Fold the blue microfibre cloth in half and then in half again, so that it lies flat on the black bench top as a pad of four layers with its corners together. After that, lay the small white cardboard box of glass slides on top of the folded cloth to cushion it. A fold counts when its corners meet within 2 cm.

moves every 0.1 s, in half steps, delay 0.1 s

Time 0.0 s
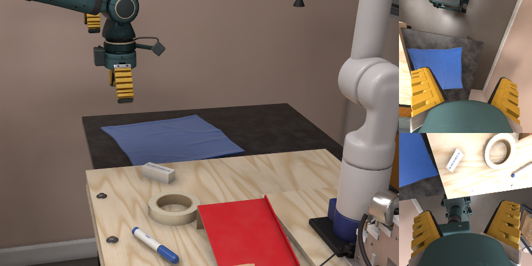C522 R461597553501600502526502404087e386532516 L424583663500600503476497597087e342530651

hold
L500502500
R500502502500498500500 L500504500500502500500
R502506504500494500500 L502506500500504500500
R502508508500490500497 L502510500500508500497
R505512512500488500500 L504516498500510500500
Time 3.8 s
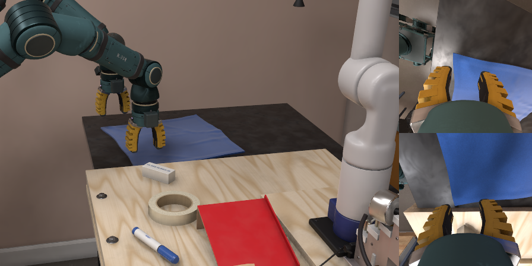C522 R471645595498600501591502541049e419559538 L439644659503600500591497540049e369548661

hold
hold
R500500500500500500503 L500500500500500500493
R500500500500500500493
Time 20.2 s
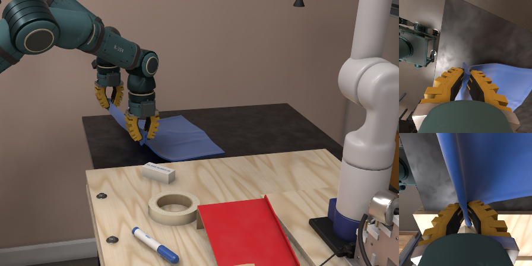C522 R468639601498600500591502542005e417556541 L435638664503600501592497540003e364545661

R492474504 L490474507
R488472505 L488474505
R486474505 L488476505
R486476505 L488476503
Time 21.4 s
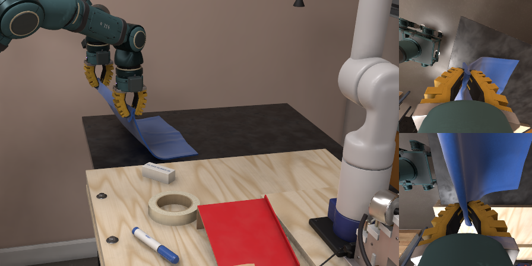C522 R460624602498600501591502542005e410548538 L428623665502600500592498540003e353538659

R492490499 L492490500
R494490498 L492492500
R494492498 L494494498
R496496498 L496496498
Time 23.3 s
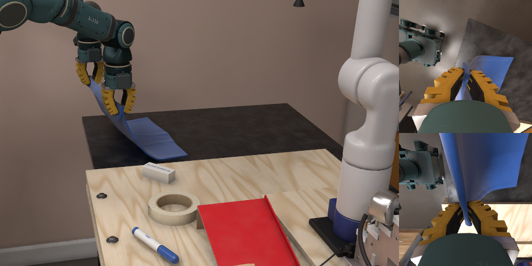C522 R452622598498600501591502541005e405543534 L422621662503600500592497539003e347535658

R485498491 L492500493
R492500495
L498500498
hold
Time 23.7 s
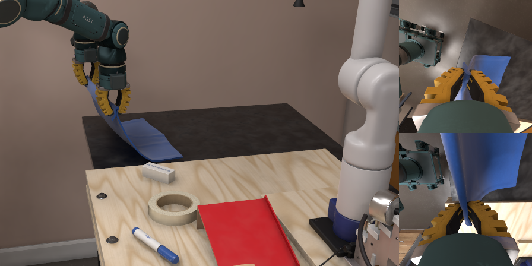C522 R450622597498600501592502540005e404542532 L421621661504600501592496538003e346534657

L500500500
R502502500500500502500 L504500502498500502500
R506502502 L506502504
R510504503498500502500 L508504505498500502500
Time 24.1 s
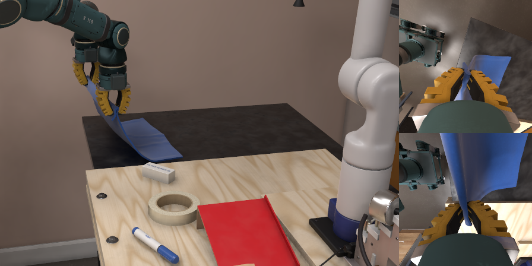C522 R451622597497600501592503540005e404542533 L421622661503600500592498538003e347535658

R510502505498500502500 L508504503
R510504505498500504500 L510504505498500504500
R512504505 L512504505
R514506505498500504500 L514506507498500504500
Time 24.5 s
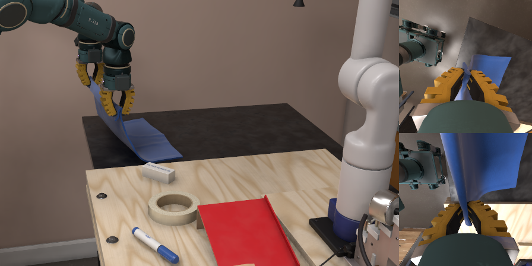C522 R453623598495600499591505540005e407545535 L424622662501600499592500538003e350536658

R516508507498500504500 L517508509498500506500
R519512509498500506500 L519508511498500506500
R521512509496500506500 L519510509496500506500
R518512507496500506500 L518512507496500504500
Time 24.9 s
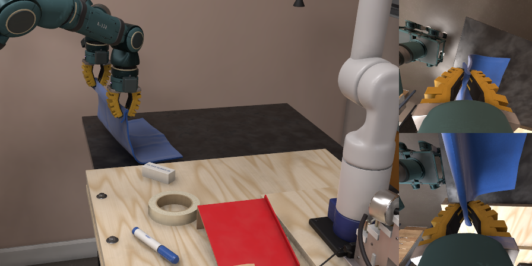C522 R457625599490600498591510540005e410549538 L427624664496600497592505538003e355539660

R517510509498500504500 L516512507498500504500
R516512507498500504500 L519512509498500506500
R516512507496500506500 L519512509498500506500
R517514509496500506500 L517514509498500504500
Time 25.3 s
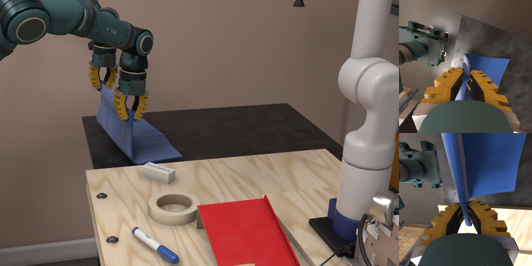C522 R461627601486599496591514540005e414553541 L431627666492600495592509538003e361543661

R517514511498500506500 L517514509498500504500
R517514509498500504500 L516514507496500506500
R516516507498500504500 L518516507496500506500
R516518507498500506500 L516516505498500506500
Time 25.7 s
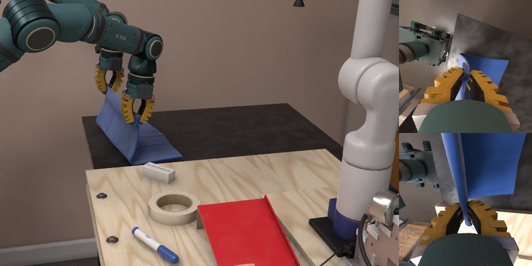C522 R464631603483598494590518540005e417558545 L435630668488599493592514538003e366547663

R516518505496500506500 L514516505498500506500
R516518505496500506500 L514516505498500504500
R514518505498500504500 L514518507496500504500
R514518507498500504500 L514518507496500506500
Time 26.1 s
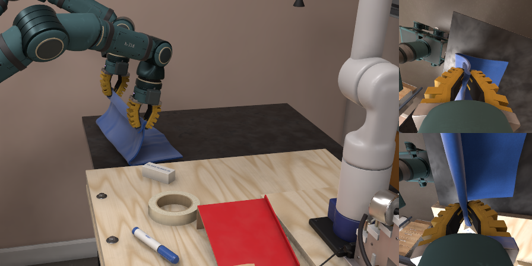C522 R468635604478597492589523539005e421564549 L438633669484598492591518538003e371552664

R514518507496500506500 L514518507498500506500
R512520507496500506500 L514520507498500504500
R512520507498500506500 L512520507496500504500
R510520507498500504500 L512518507496500506500
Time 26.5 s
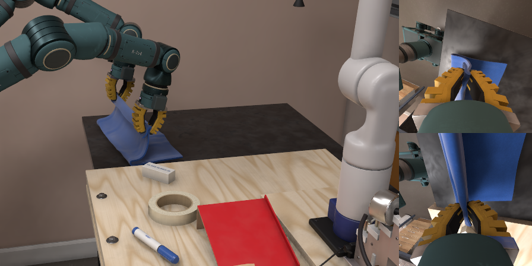C522 R471639606474596491588528539005e423570553 L441638670480597489590522537003e376557664

R510520505496500504500 L512518505498500506500
R512520505496500504500 L512520505498500506500
R512518503498500506500 L510518505498500504500
R510518503498500506500 L508516505498500504500
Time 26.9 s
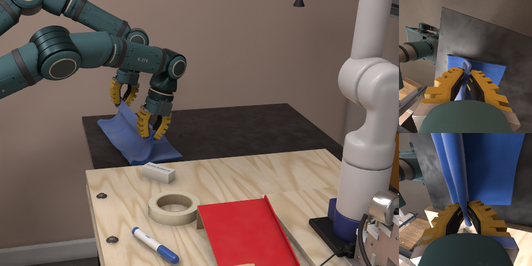C522 R473643607470595489587532538005e425577557 L444642671476596488589527537003e380562665

R508514503498500504500 L508514505498500504500
R506512504498500502500 L508512503498500504500
R506510502498500502500 L506510502
R506508502 L504508502498500502500
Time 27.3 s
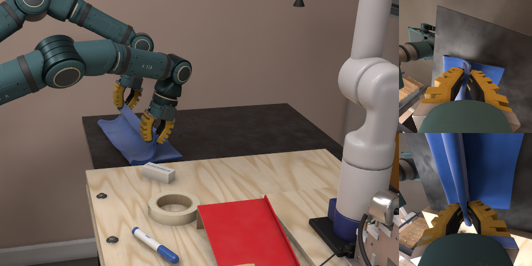C522 R475646607468594487586535538005e426582559 L445644672473595487588530537003e383566665

R504506502500500502500 L502506502
L502504502
R500502500 L502502502
R500500500 L500502500
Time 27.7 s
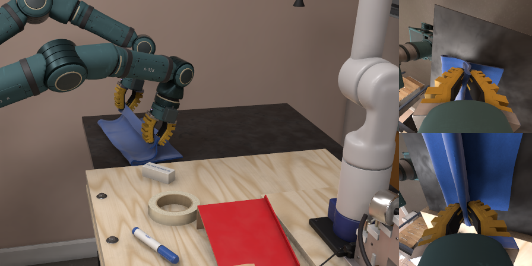C522 R475647608467594487586535538005e427583560 L446645673473595486588531536003e384567665

hold
hold
hold
R498498500498496500500 L498498498500498500500
R496494498498494498500 L494494496502496500500
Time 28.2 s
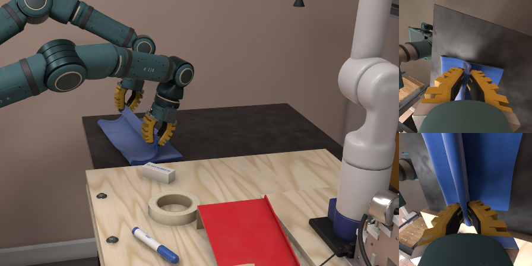C522 R475646608467593487585536538005e427583560 L446645672473595486588531537003e384567665

R492490497502496496500 L488490495502496498500
R488486493504498494500 L483488491504498494500
R481484489503500492500 L479486489503500492500
R479480489505500490500 L477484487503502492500
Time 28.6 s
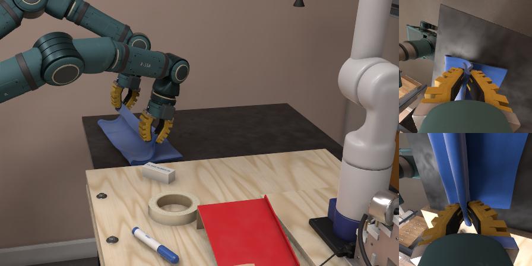C522 R472644606472595487586531540005e425576556 L442643671476596488588527539003e380561665

R479476487505500490500 L473480486505500490500
R479474487505500490500 L471478484505500488500
R477474485505500490500 L473476484505500490500
R477474485505500490500 L473476486505500490500
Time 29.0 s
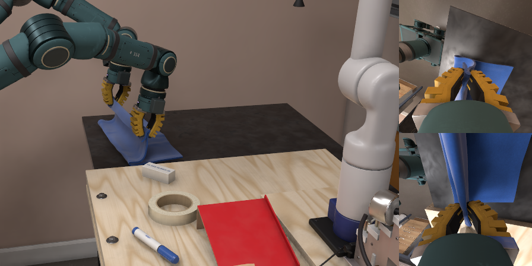C522 R468639604479597491588522541005e421565549 L436638667484598492590518540003e371552664

R477476485505500490500 L473474486505500490500
R475476486505500492500 L473474486503500492500
R475476486503500492500 L477476485503500492500
R477480487503500492500 L479480487503500492500
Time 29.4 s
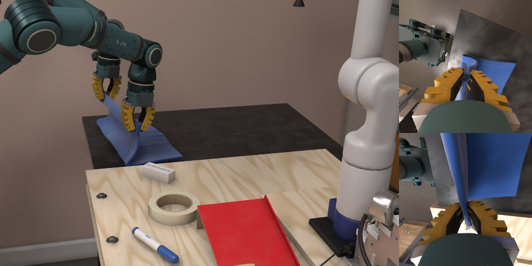C522 R463633601487599495590514542005e416556543 L431633664491599495591510540003e363545662

R479484489504500494500 L481484487504500494500
R481488489504500494500 L481486489502500494500
R485494491502500494500 L483490491502500494500
R485498491502500494500 L485496491504500494500
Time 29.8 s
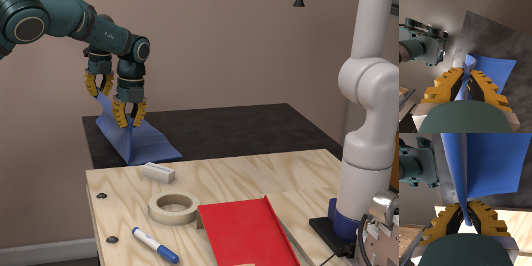C522 R459631598492600497590509542005e412550538 L427630662496600497591505540003e357540660

R488504493504500494500 L490504493504500494500
R492510495504500494500 L492512495504500494500
R496516496504500496500 L496516498504500494500
R498518500504500496500 L498518500502500494500
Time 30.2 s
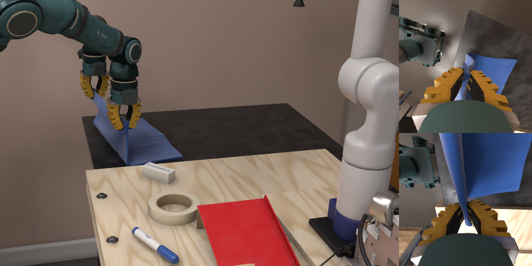C522 R456633597496600499590504543005e410548536 L425632661501600500592499540003e355539659

R504520502502500494500 L504520502502500496500
R510518505502500494500 L510518503502500496500
R515518509 L516518507502500496500
R519518509502500498500 L521518509
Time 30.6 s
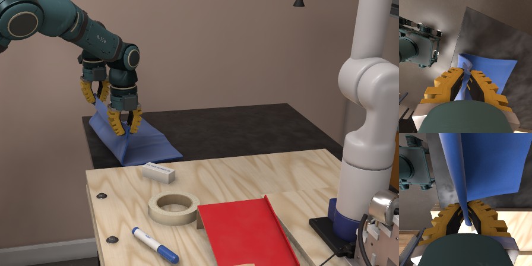C522 R458637598499600501591500542005e411550537 L427636662504600501591496540003e357540660

R521518509 L523518511502500498500
R521516511502500498500 L523516511
R521516511502500496500 L521516509502500496500
R519516511 L519518509
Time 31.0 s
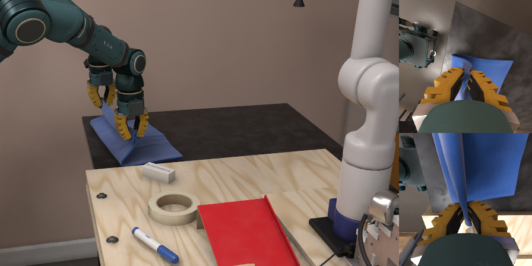C522 R463640600501600502590498543005e414553540 L432640664506600502591494540003e361543661

R517516509502500498500 L519516509502500498500
R516516507502500496500 L519516509502500498500
R518516505 L516516507502500496500
R514514507502500496500 L514516507502500496500
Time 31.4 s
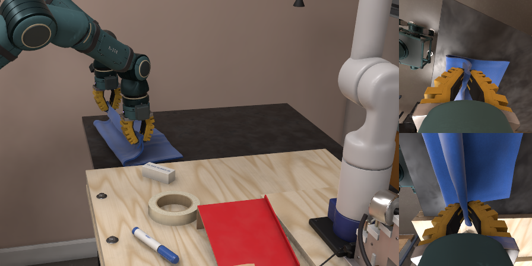C522 R466644602503600503590496543005e416556542 L435644665508600503591492540003e365546662

R514514507502500496500 L514516507502500496500
R514514507502500496500 L514516507502500496500
R514516507502500496500 L514516507502500496500
R512514507504500496500 L512514507502500496500
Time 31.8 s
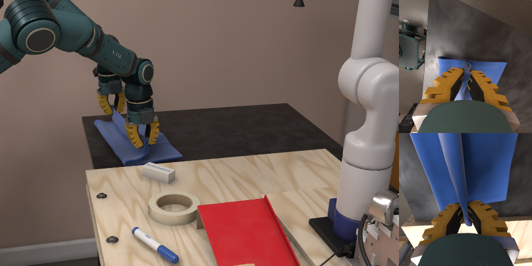C522 R469647604506600504590493542005e418558544 L439647667510599504591489540003e368548662

R512514507504500496500 L512514507502500494500
R514514505502500496500 L512512505504500494500
R514514507502500494500 L514512507504500496500
R512512507502500494500 L514510507502500496500
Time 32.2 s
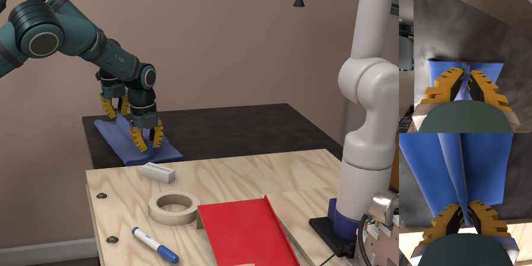C522 R472650605510599506590489542005e419560545 L442650668514599506591485540003e370550662

R512508505502500496500 L512510505502500496500
R512508505502500496500 L510510503502500496500
R510508503502500496500 L510508503502500496500
R508508503 L508506505502500496500
